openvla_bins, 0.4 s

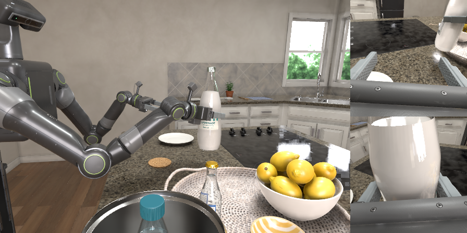R 149 -10 866, 76 8 65, 64 16 -76, 81. L -67 -44 1094, 94 27 -23, -29 20 -94, 110. Camera 1308, 0 -98 -21

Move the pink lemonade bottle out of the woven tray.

110 129 155 127 115 124 166 128 128 128 128 128 128 255
